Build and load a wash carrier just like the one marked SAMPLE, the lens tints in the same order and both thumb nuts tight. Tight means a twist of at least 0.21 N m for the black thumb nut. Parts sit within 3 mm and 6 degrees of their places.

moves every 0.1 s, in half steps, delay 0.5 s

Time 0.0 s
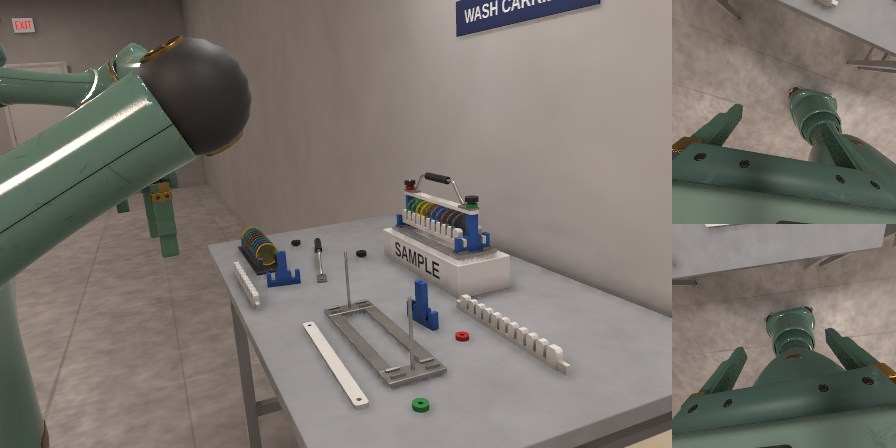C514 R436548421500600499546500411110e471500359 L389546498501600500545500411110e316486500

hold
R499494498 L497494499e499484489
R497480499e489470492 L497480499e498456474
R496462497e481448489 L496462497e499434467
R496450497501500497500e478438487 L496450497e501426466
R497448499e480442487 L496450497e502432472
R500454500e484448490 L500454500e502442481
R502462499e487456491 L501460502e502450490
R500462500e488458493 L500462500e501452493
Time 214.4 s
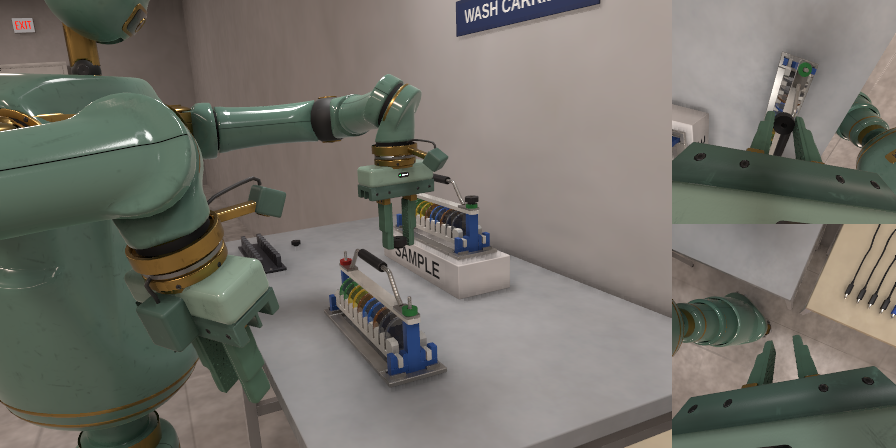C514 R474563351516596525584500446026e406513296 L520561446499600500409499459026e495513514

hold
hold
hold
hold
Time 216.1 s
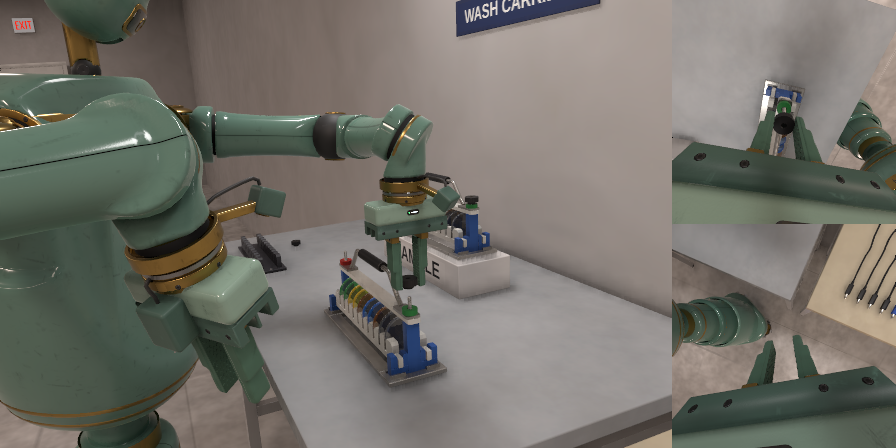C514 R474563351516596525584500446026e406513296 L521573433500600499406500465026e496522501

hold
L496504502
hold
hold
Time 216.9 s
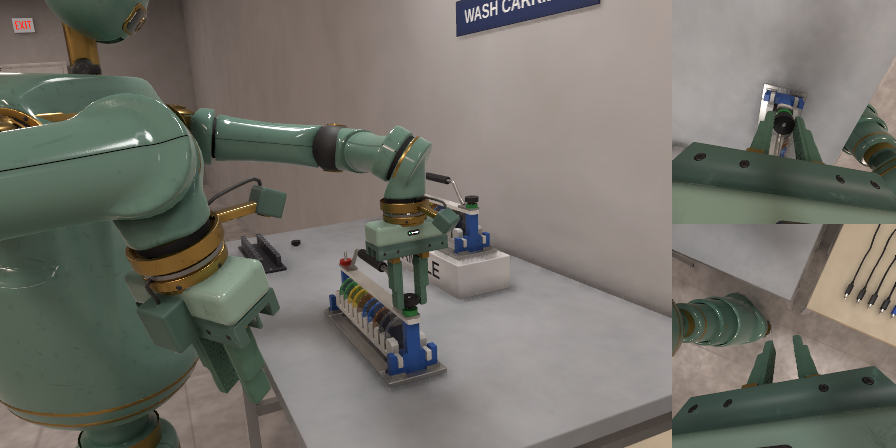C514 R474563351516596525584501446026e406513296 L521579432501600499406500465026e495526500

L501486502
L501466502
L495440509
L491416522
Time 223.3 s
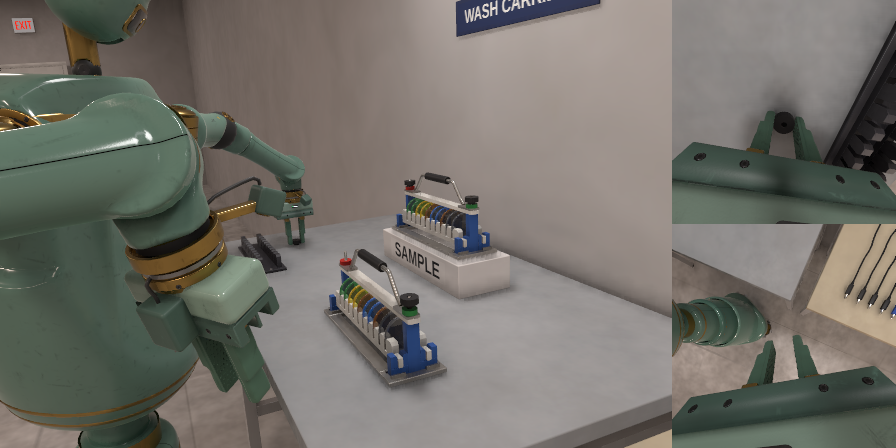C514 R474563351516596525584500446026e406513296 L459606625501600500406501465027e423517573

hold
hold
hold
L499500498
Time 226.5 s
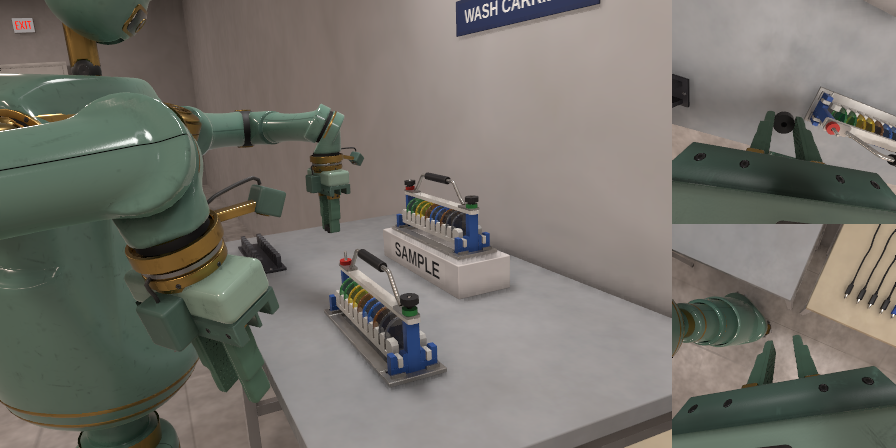C514 R474563351516596525584500446026e406513296 L492570517499600500551501414027e440517570

L502504495500494500500
L498500501
hold
L498502501
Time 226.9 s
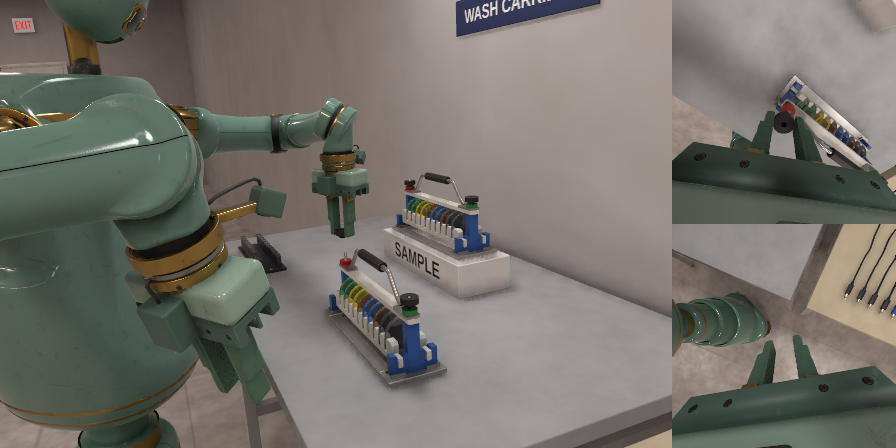C514 R474563351516596525584500446026e406513296 L497569498499600500574501433027e461521561

L499510503499500498500
L497520504500500496500
L496522502
L497520499499500498500
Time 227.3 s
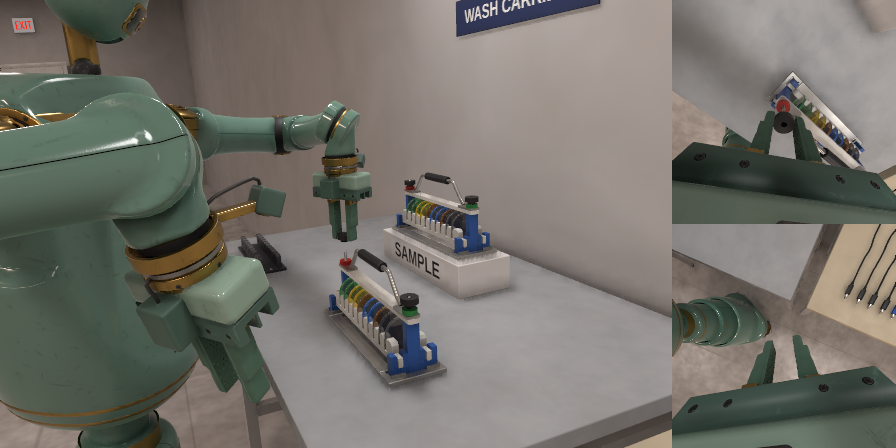C514 R474563351516596525584500446026e406513296 L498570496499600500577501436027e463522559

L499520498
L500520500
L500520500
L498518501
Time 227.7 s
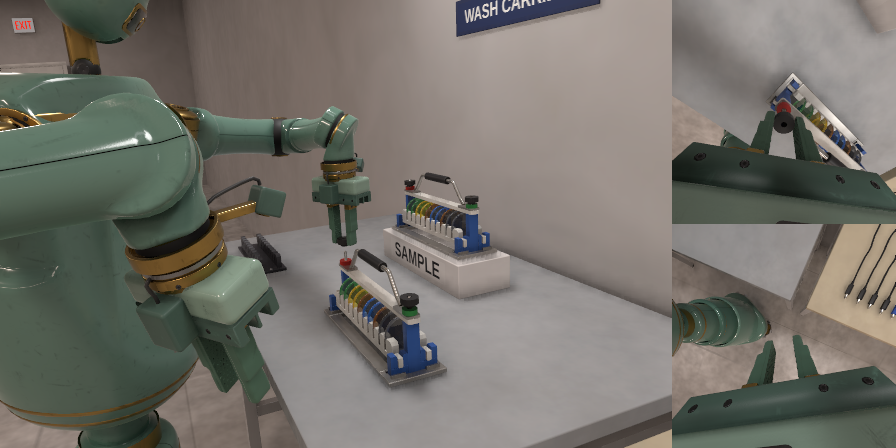C514 R474563351516596525584500446026e406513296 L497573496501600500577500436027e462523559

L498510501
hold
hold
R502500508500488500512
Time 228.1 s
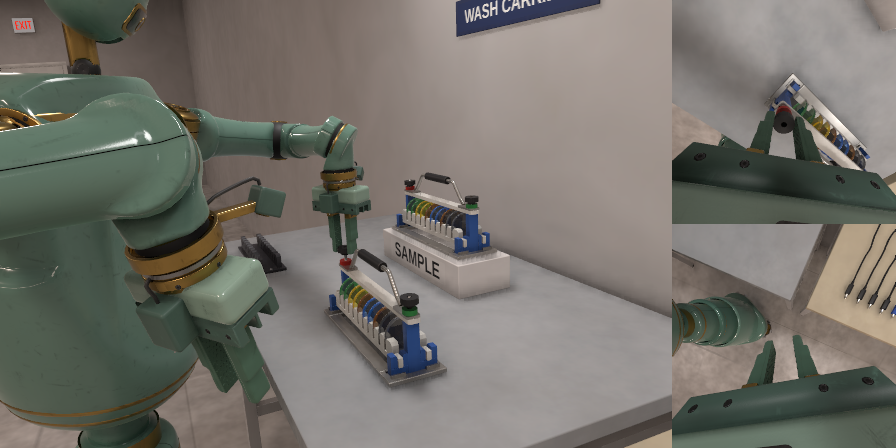C514 R474563351516596525584500446026e406513296 L497577496501600500577499436027e461525559

R505500515498472501500
R510500524498458501500
R513502531496446500500
R515502535496438500500
R516502537496436500500
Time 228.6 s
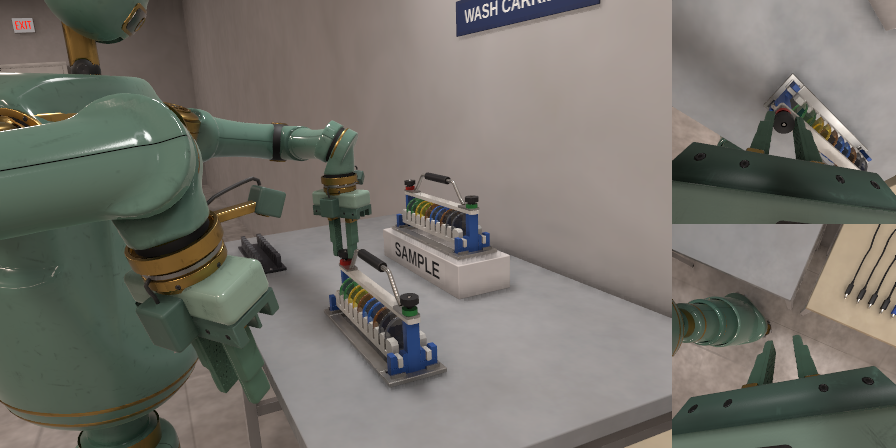C514 R474563351516596525584500446026e406513296 L498579496501600499577499437027e461526559

R515502535496434500500
R515502535496434500500
R515502535497434499500
R515502535496434497500e568490524
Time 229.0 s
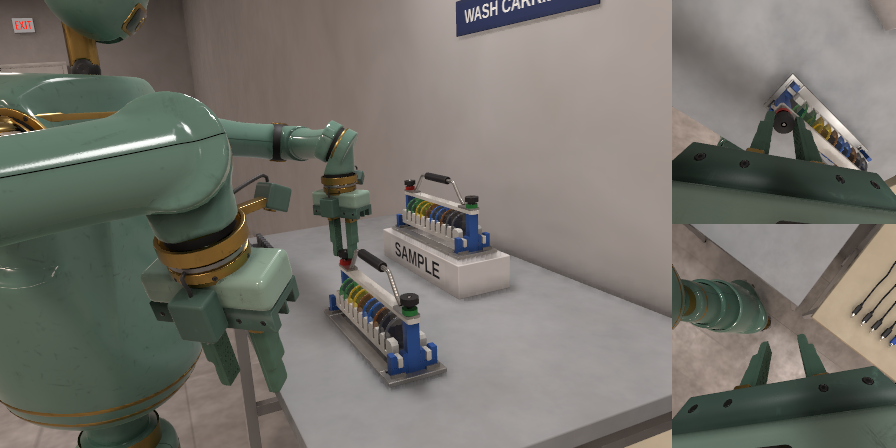C514 R476563356507596527596500472038e415513297 L498579496501600500577499437027e461526559

R517500534496434497500
R519500533496434497500
R519502533496434497500
R516502532497434495500
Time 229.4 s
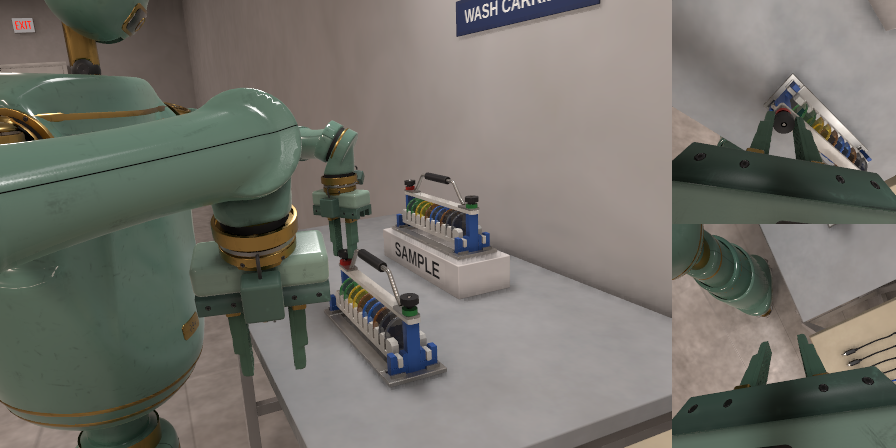C514 R480564363494597524598501521038e431514300 L498579496501600500577499437027e461526559

R518502531497434495500
R520502532498434496500
R520502532498434496500
R520500532500434496500
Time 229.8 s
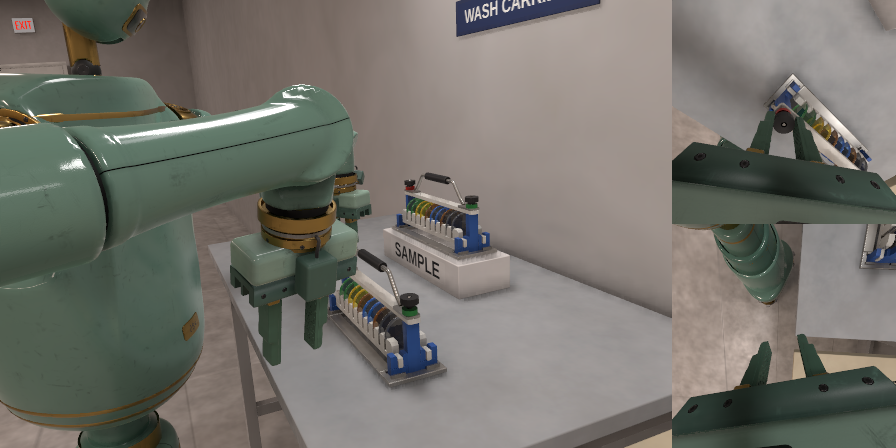C514 R484564370485597517576501565038e445512306 L498579496501600500577499437027e461526559

R519502533500434496500
R521502534500434496500
R521502534500434496500
R521500534502434495500
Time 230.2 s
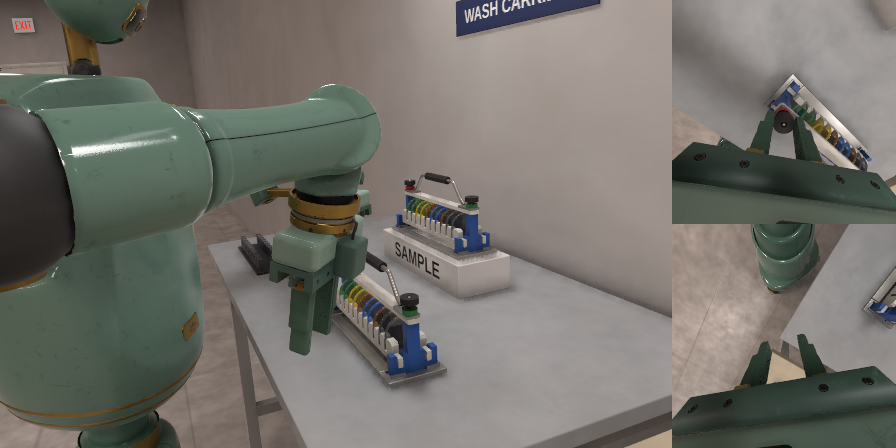C514 R488565377481598507536501593038e458509314 L498579496501600500577499437027e461526559

R521502534502434495500
R521502534502434495500
R521500534503434496500
R523502533503434496500
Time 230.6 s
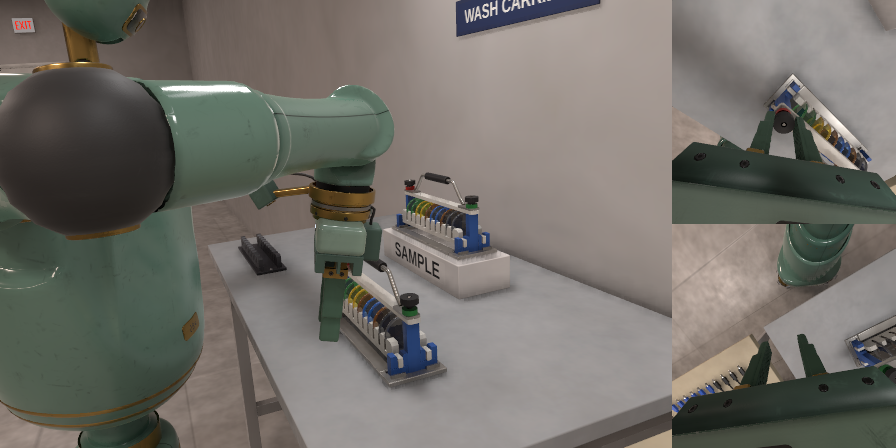C514 R492566384482598497487500599038e467506323 L498579496501600500577499437027e461526559

R522502536503434496500
R523500538503434496500
R522500536504434498500
R521502534504434498500
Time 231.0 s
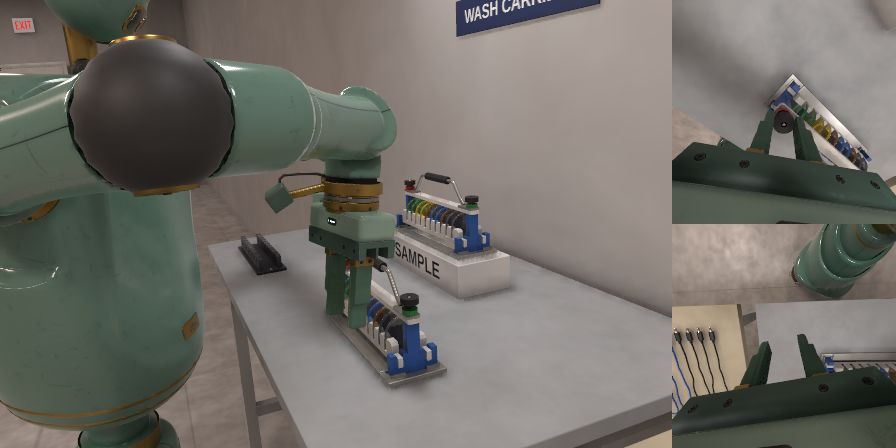C514 R497566392488599491442500581038e473502331 L498579496501600500577499437027e461526559

R522502536504434498500
R521502539504434498500
R521502539504434500500
R520502537504434500500
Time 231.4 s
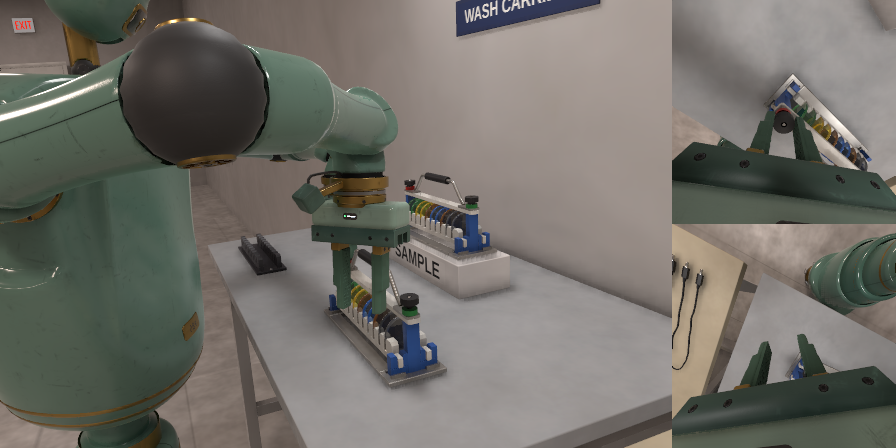C514 R502567399495599489410500544038e477499339 L498579496501600500577499437027e461526559

R520500537504434500500
R520500537503434501500
R520502537503434501500
R520502537503434501500
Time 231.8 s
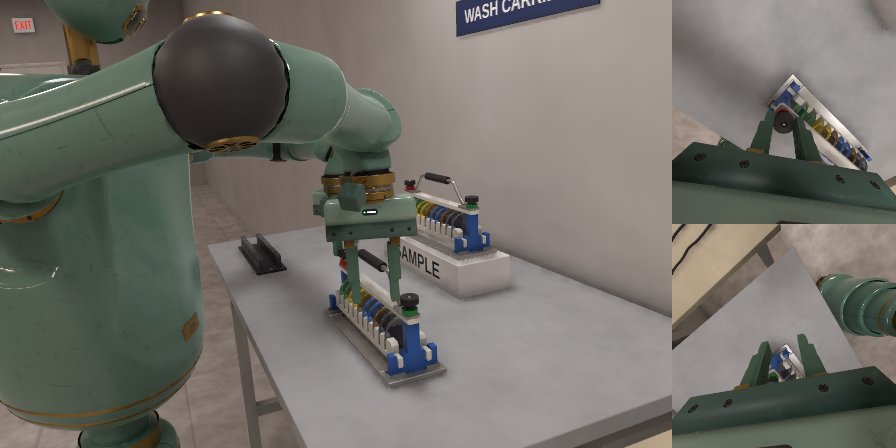C514 R507567407500600491400500496038e480498346 L498579496501600500577499437027e461526559

R520502537504432503500
R519502538502434504500
R519502538501434502500
R519500538501434502500
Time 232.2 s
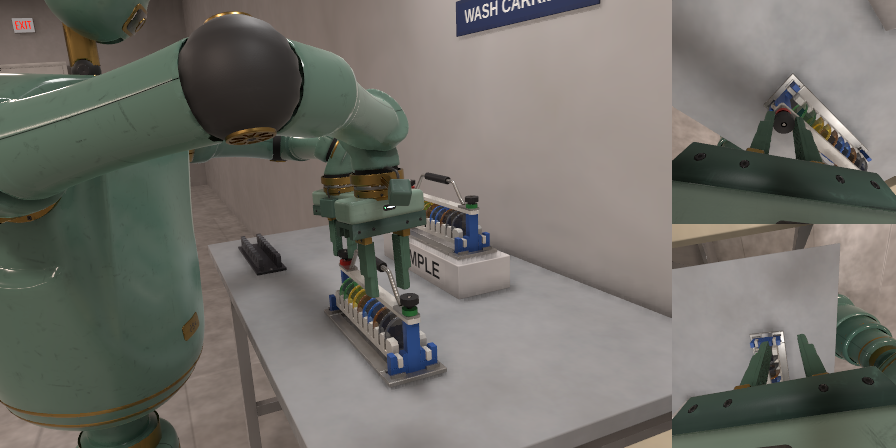C514 R511568415503600494414500449038e482497353 L498579496501600500577499437027e461526559

R520500535501436502500
R518500531501442502500
R512500525501454502500
R509500518501468502500
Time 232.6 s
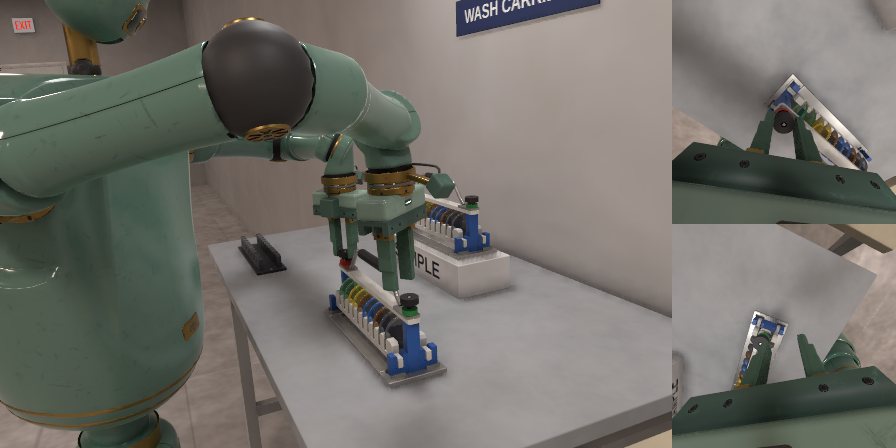C514 R516569423502600498449500414038e484497360 L498579496501600500577499437027e461526559

R504500509500482500500
hold
hold
hold
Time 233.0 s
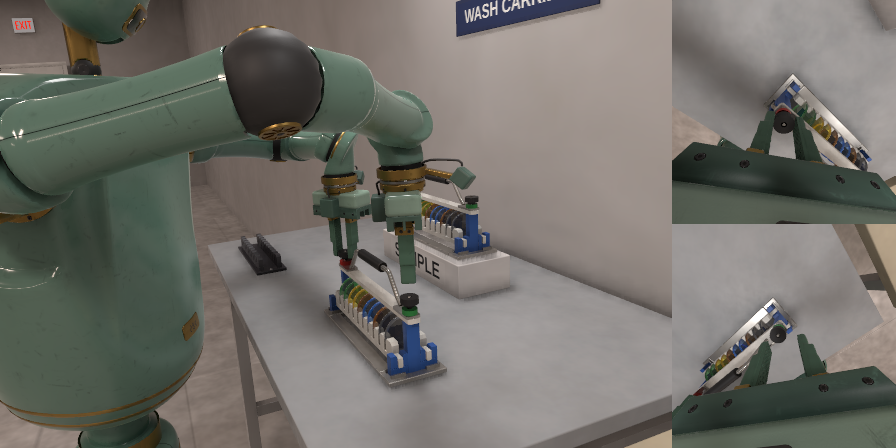C514 R520569430501600500493500400038e485498368 L498579496501600500577499437027e461526559

hold
R495514498500502500500
R492530497501504502500
R492540497
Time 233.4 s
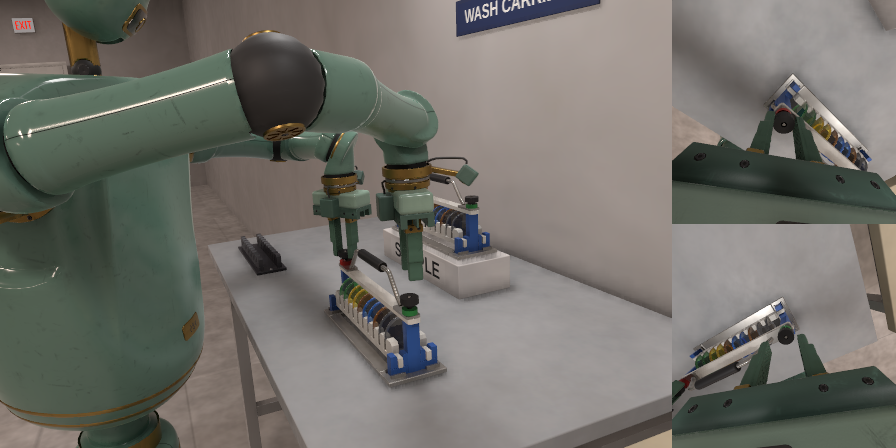C514 R521569433500600500509500400038e485498371 L498579496501600500577499437027e461526559

R493540499
R496536500
R497526499
R498514501
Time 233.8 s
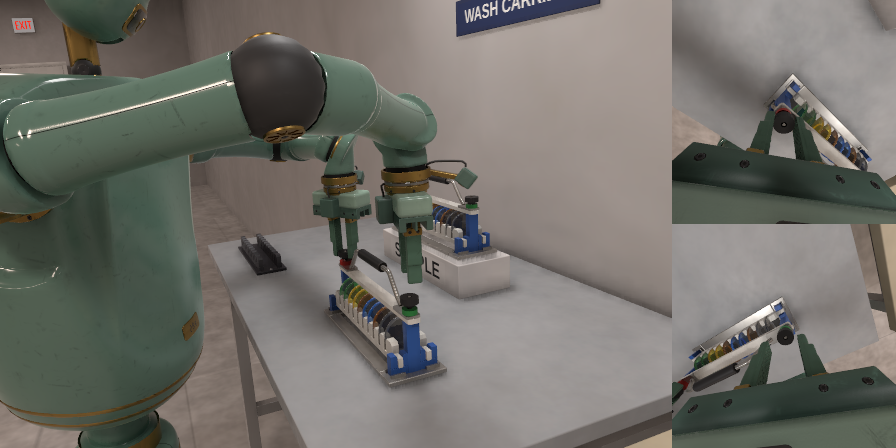C514 R521571432500600500508500400038e486499371 L498579496501600500577499437027e461526559

hold
hold
R500498500500500500483
hold
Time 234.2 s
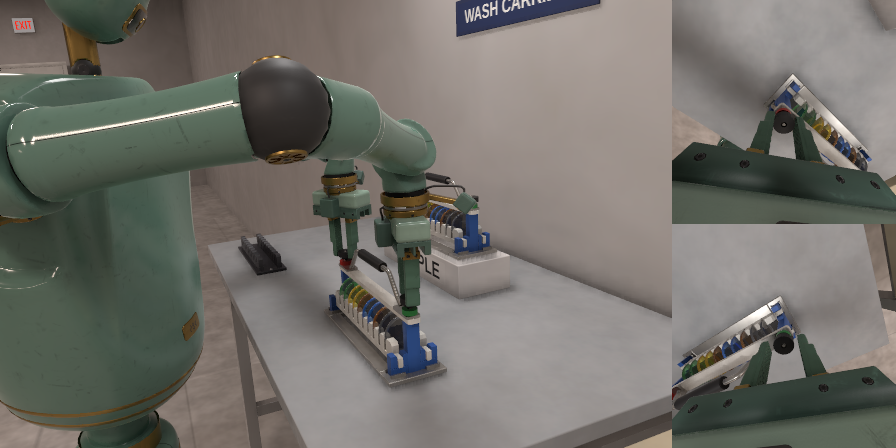C514 R520579432499600500507500400038e486504371 L498579496501600500577499437027e461526559

hold
hold
hold
R499500498500500500493
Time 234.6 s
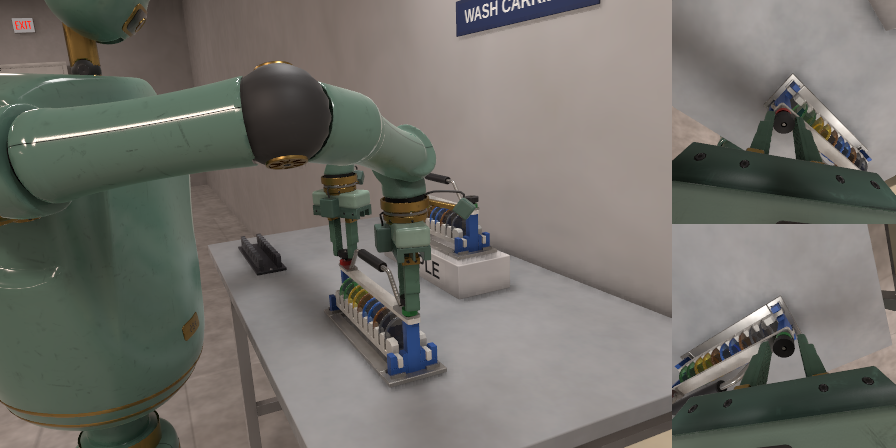C514 R520581432499600500507500400038e486505371 L498579496501600499577499437027e461526559

R499500498500500500504
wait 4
L498502501500500500514
L498502501500502500506
hold
L497498499500500500500
L499498498
L500500500500500500488
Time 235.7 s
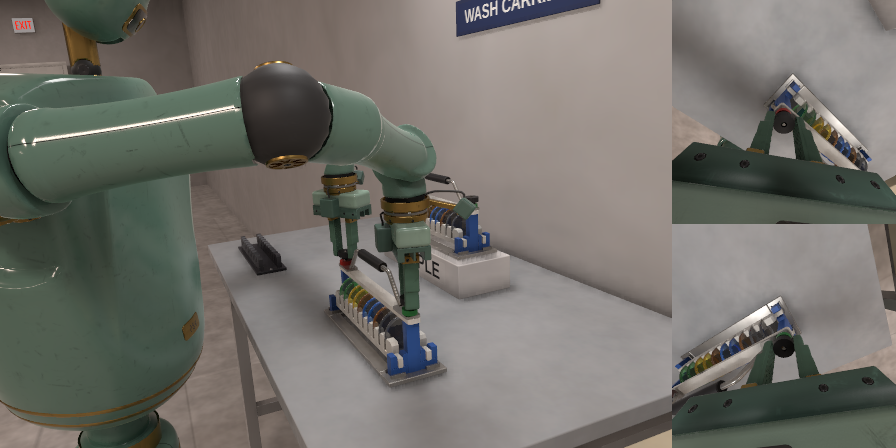C514 R520581432499600500507500400027e486505371 L498579496501600499577499437027e461526559

L500500500
hold
hold
R499500498500524500500 L498500501500522500493
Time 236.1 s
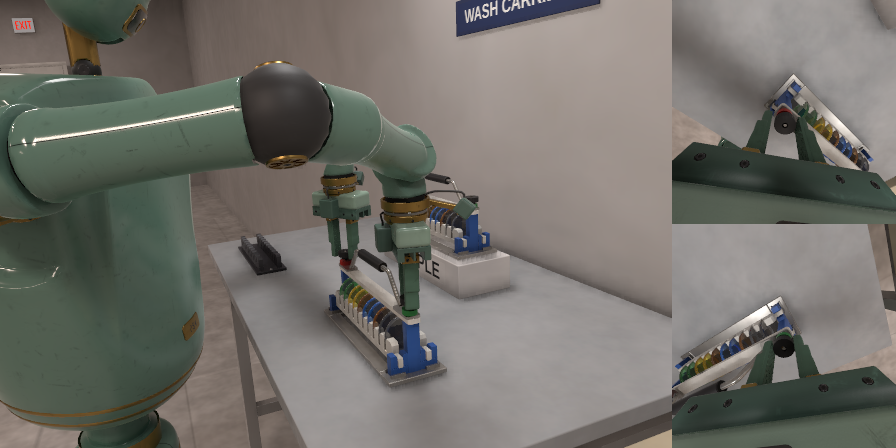C514 R520581432499600500507500400027e486505371 L497579496501600499577499436033e461526559

R499500498500562500500 L498500501502564499504
R499500498500590500500 L498500501502592499500
R499500498500598500500 L498500501502602499500
R499500498500600500500 L498500501503604501500
R499500498501600502500 L498500501503604501500
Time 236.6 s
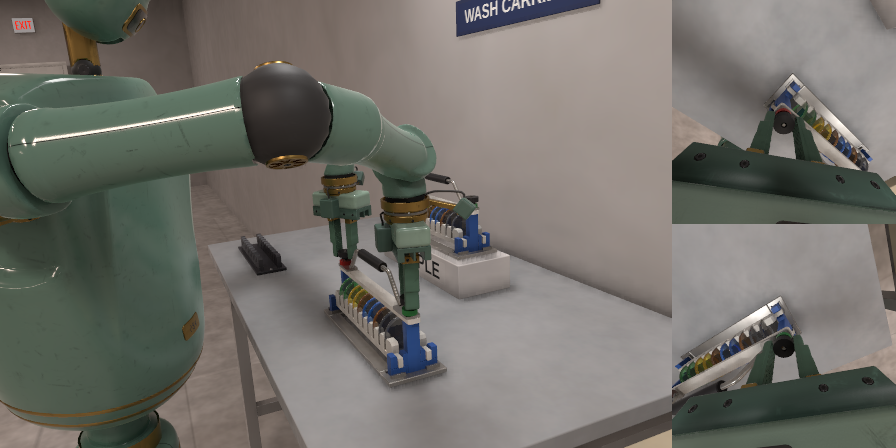C514 R520581432499600500507501400027e486505371 L498579496501600499577499436027e461526559

R499500498501602502500 L498500501502604499500
R499500498500600500500e502514499 L498500501502604499500
R499500498498600501500 L498500501502604499500e496518497
R499500498500600500500 L498500501502604499500
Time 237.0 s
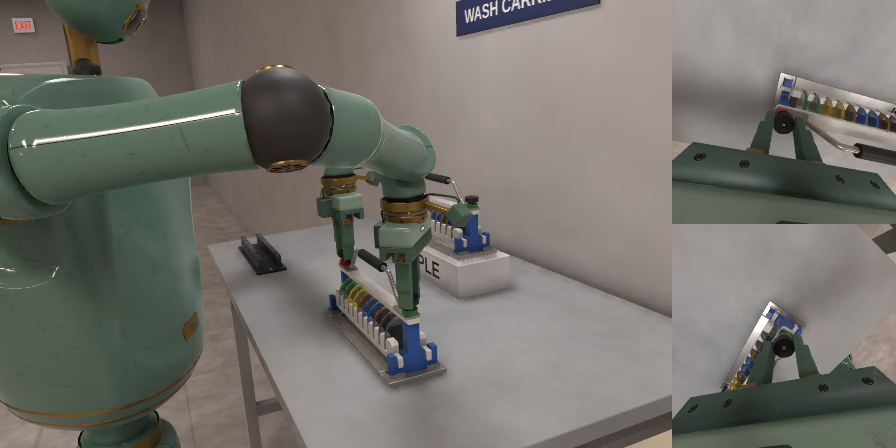C514 R520581432500600500452500412027e486506370 L498579496501600499529499404027e461528559

R499500498500600500500 L498500501502604499500
R499500498500600500500 L498500501502602499500
R499500498500600500500 L498500501504602498500
R499500498501600502500 L498500501504604498500e497520495
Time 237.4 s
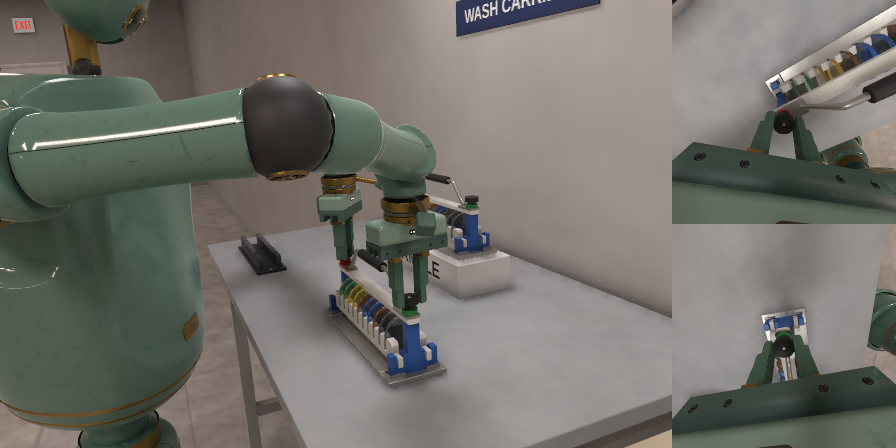C514 R520581432499600500406500467027e487508370 L498579496501600499454500411027e461530559

R499500498501600502500e501522497 L498500501502604499500
R499500498500600500500 L498500501502602499500
R499500498500600500500 L498500501502602499500
R499500498500598500500 L500500500502604499500
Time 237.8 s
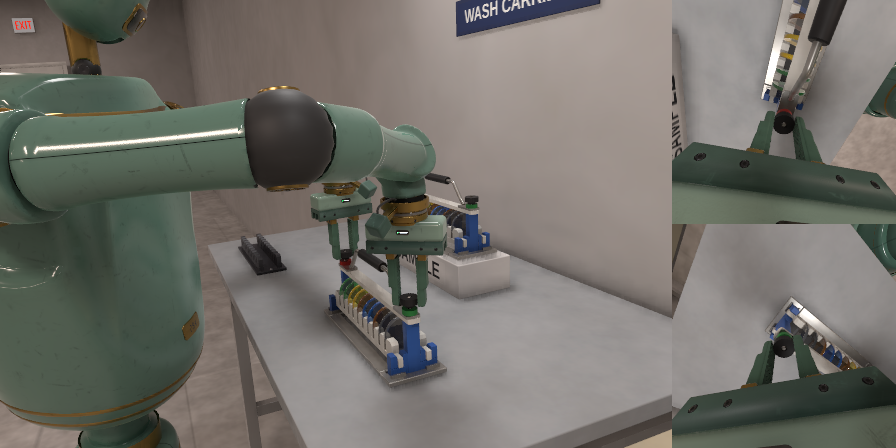C514 R520581432500600500408500540027e487511369 L497579496501600499405500467027e460533558

R499500498500600500500 L500500500500604500500
R499500498501600502500 L500500500500602500500e495524494
R499500498501600502500 L500500500502604499500
R499500498500598500500 L500500500501604497500
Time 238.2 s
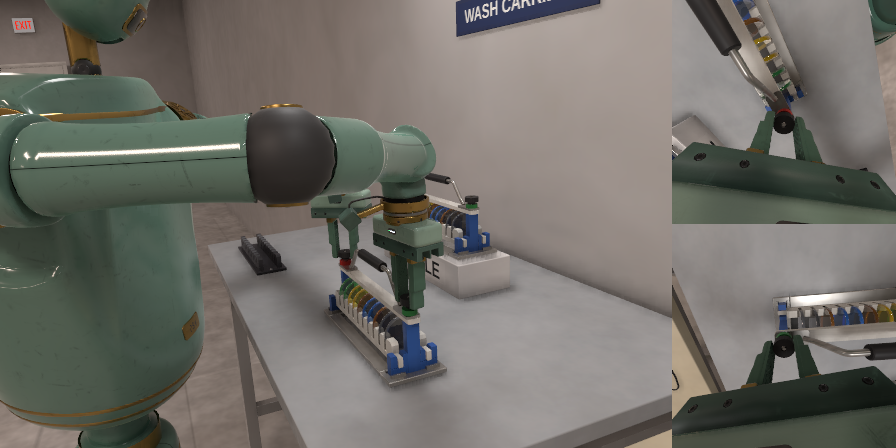C514 R520581432500600500459499591027e487514368 L497579496501600500409501542027e460537557

R499500498498598501500 L500500500501602497500e493526490
R499500498498600501500e496526502 L500500500502602499500
R499500498500600500500 L500500500502604499500e496518493
R499500498500600500500 L500500500502604499500
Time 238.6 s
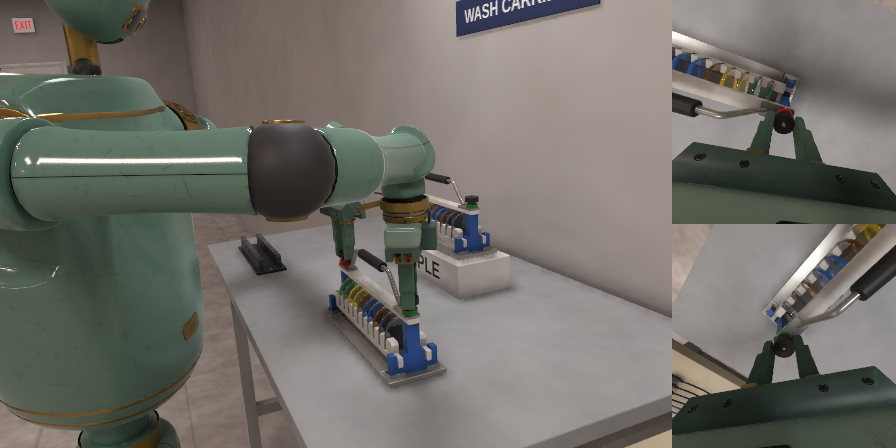C514 R520581432500600500531500595027e487518368 L497580496500600499464501593027e459541556

R499500498501600502500 L500500500502602499500e499504498
R499500498501600502500 L500500500502602499500e499500503
R499500498500584500500 L500500500502588499500
R497500499500560500500 L500500500502562499500
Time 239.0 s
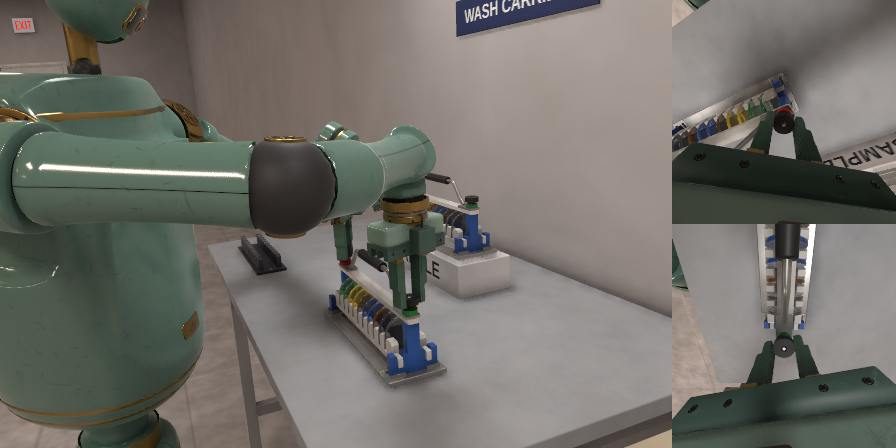C514 R520581432500600500587500550027e486522368 L497580496501600500538500592027e458546554

R496500497500534500500 L500500500499534498500
L500500500499514498500
hold
hold
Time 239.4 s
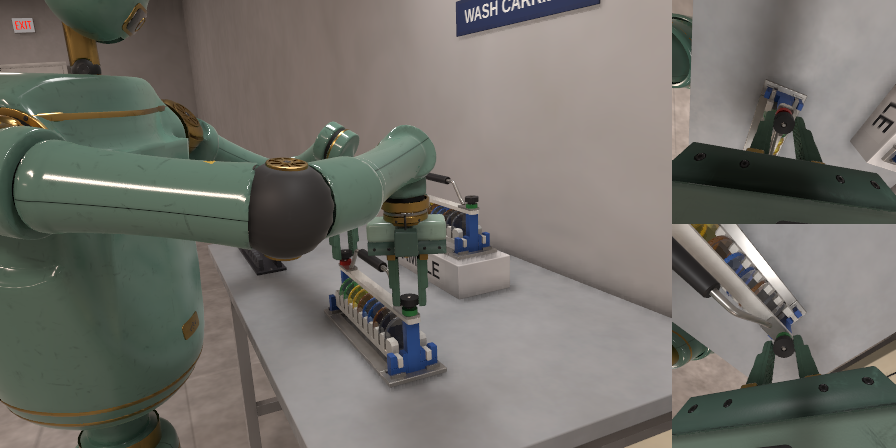C514 R520581432500600500598500478027e485527368 L497580496501600500592500540027e458547553

R496500497499500503515 L500500500502500499515
R496500497498500501509 L500500500502500499509
R499500498
R500500500500498500500
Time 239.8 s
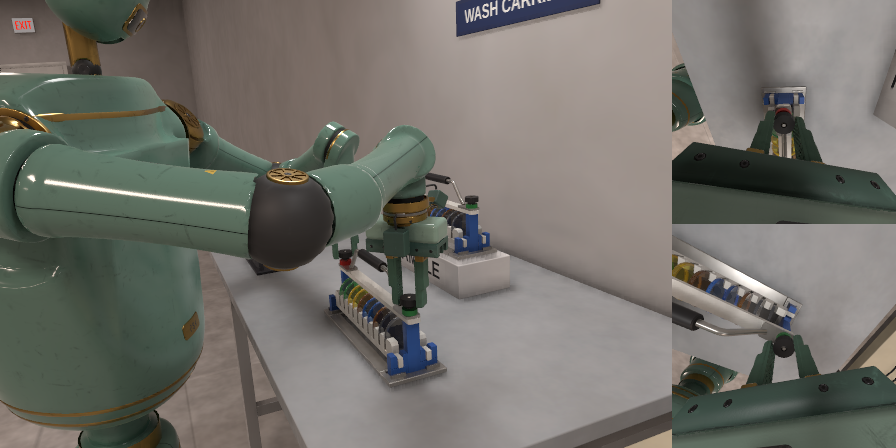C514 R520581432500600501587500450027e485529368 L497580496501600499600499510027e458549553

R499500503500492500500 L497498499500492500500
R498498501500456500500 L499498498498454501500
R498498501500416500500 L500498500498416501500
R500498500500396500500 L500498500499396498500
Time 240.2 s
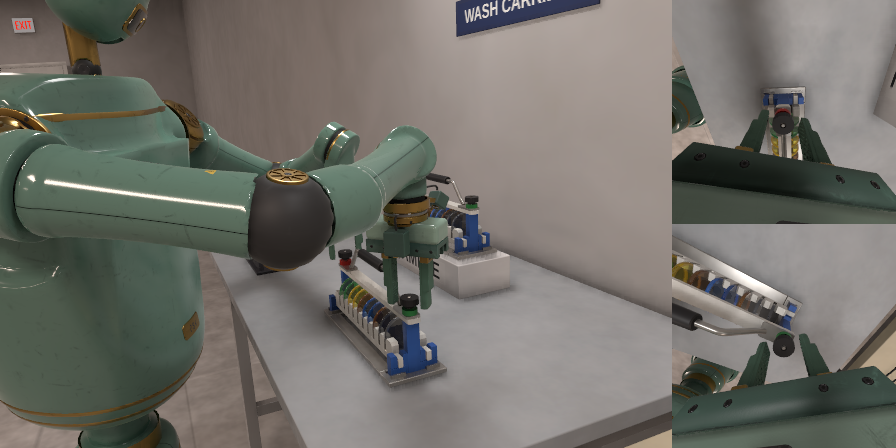C514 R520581432499600500586501450042e485529368 L498580497501600500600499509042e458549552

R500498500500392500500 L498500501499392498500
R499498498500392500500 L498500501498392501500
R497498499500392500500 L498498501498392501500
R498498501500392500500 L500498500500394500500
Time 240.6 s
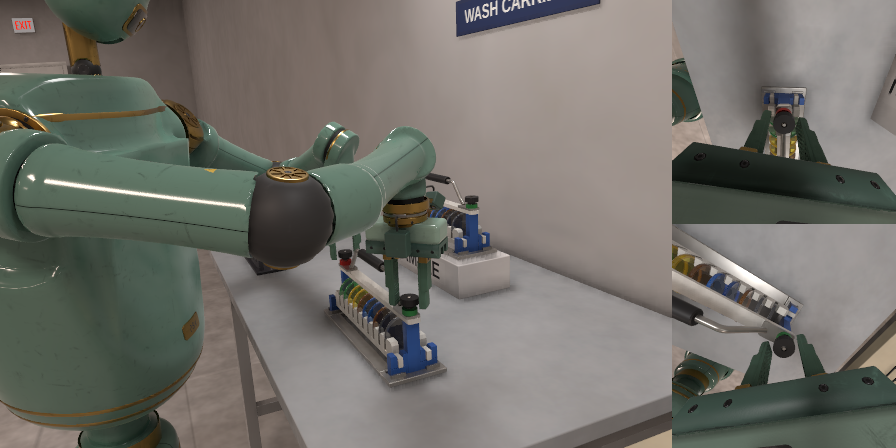C514 R520581432500600500593500462036e485528369 L497580496501600500597500523035e458548553

R500498500500392500500 L499498498498394501500e502486504
R500498500502394499500 L499498498498392501500
R500500500502394499500 L498500501500392500500
R500500500500392500500 L498500501500392500500
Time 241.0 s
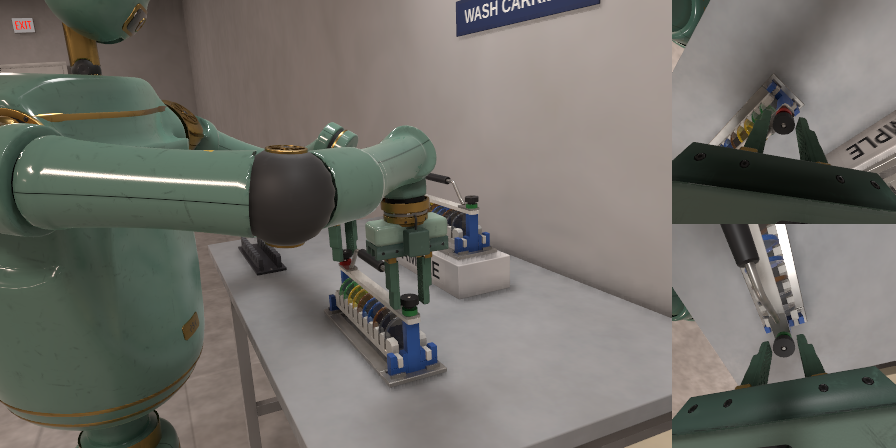C514 R520581432500600500592501539036e486523368 L497580496501600500552500585035e459541556

R498498501500392500500 L500498500498392501500
R498498501500392500500 L500498500498394501500
R499498498500392500500 L498498501500392500500
R499498498500394500500e500492500 L497498499500392500500
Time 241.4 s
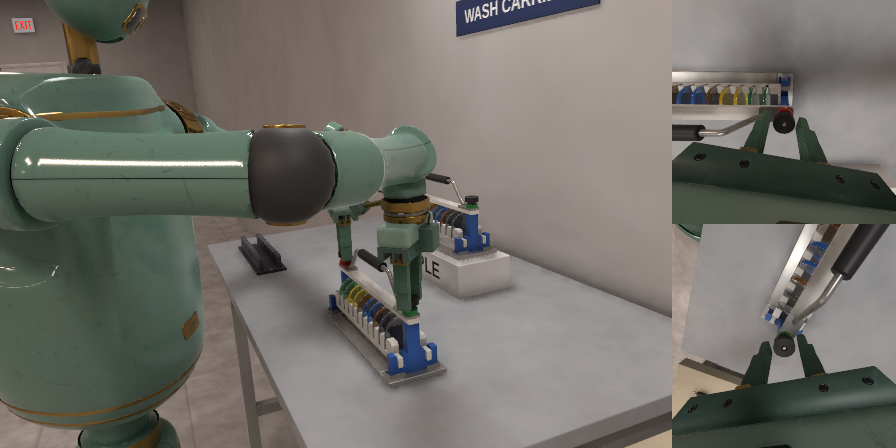C514 R520581432499600500537500593036e486518368 L497580496501600499476501597035e460537557

R500498500502392499500 L499498498500392500500
R500500500502392499500 L500500500498394501500
R499498498500394500500 L500500500498394501500
R498498501500392500500 L497500499500392500500
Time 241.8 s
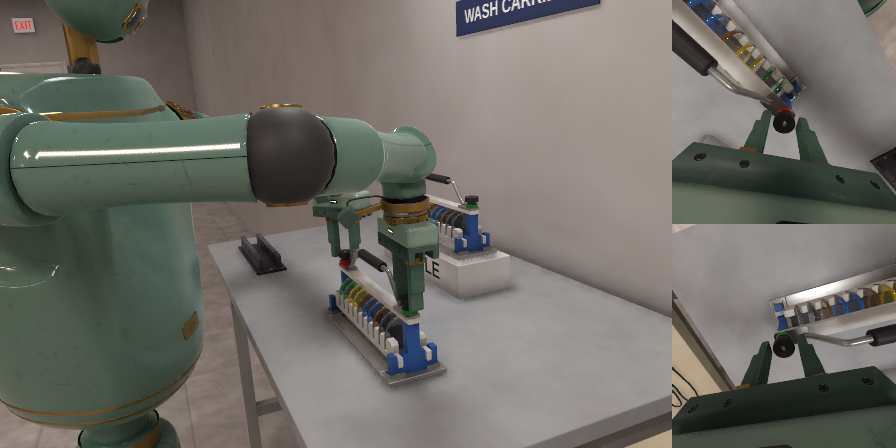C514 R520581432499600500459500591036e487514369 L498580496501600499414501550035e460533558

R498500501500392500500 L498498501500392500500
R500498500499392498500 L500498500498392501500e499494503
R500498500499392498500 L500498500498392501500
R498498501500392500500 L497500499500392500500
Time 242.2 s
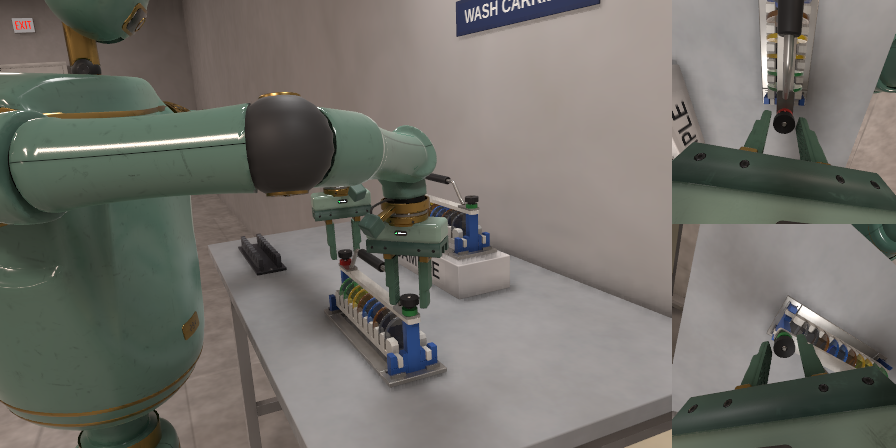C514 R520581432499600500406499534036e487511369 L498580496501600500404501473035e461530559

R499498498500392500500 L500498500500392500500
R499498498500392500500 L500498500500392500500
R500500500500392500500 L498500501499392498500
R498500501500392500500 L497500499499392498500
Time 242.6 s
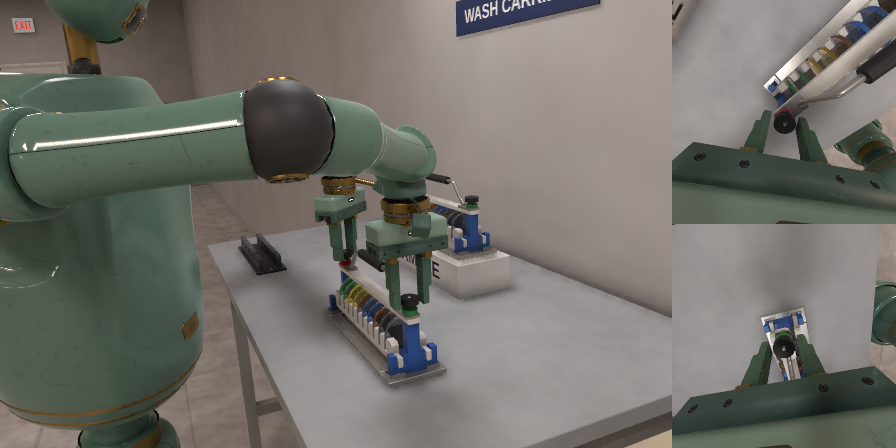C514 R520581432499600500410499456036e487508370 L497580496501600500452500412035e461528559

R500498500500400500500 L497498499498400501500
R500498500500438500500 L499498498498438501500
R500500500500478500500 L500498500500478500500
hold
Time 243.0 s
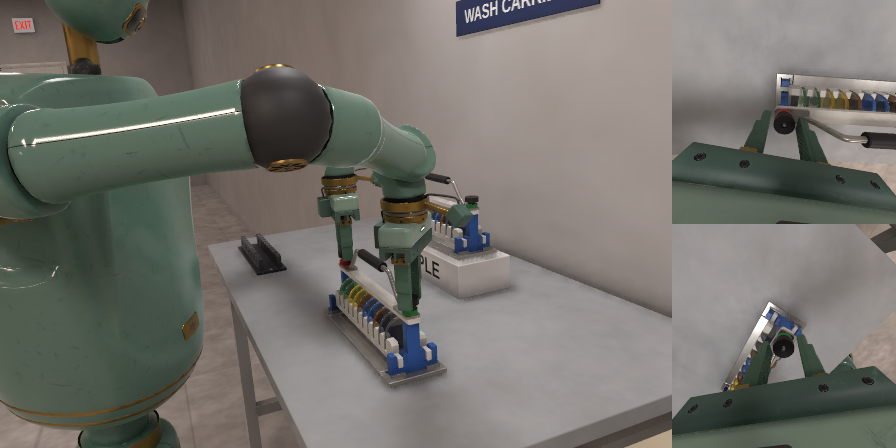C514 R520581432500600500469500405036e486506371 L498580496501600500530500404035e462525559

R497498499500500500485 L500500500500500500485
hold
hold
hold
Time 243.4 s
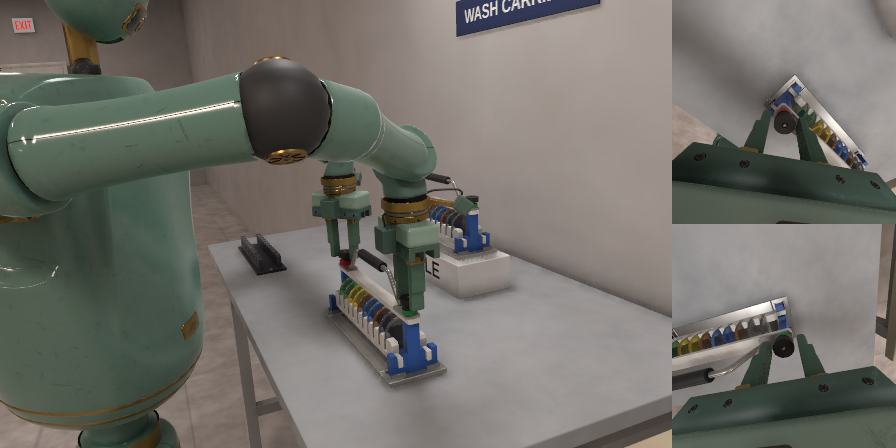C514 R520581432499600500534501406036e486504371 L497580496501600500582499443035e462523560

R500500500500508500500 L497500499500508500493
R500500500500546500494 L497500499500546500504
R500500500500586500500 L497500499500588500500
R499500498500606500500 L497500499500608500500
